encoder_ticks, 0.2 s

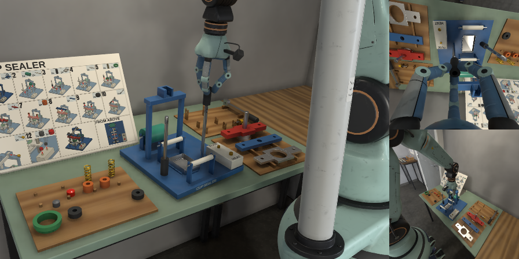R joints -4 8 115 0 49 -61, 405 29 248, 1 1 -100, 43 90 1, 15, tips 0 -14 146, 14 8 146, -15 8 146. Torso joints 280. Base. Camera -324 650 571, 71 -57 -43, -60 -80 7
2005,2143,3352,2047,2601,1358,15,0,-14,146,14,8,146,-15,8,146,280,0,0,2048

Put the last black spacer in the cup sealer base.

2006,2145,3359,2052,2587,1353,1,0,-5,141,0,3,139,-1,0,138,280,0,0,2048
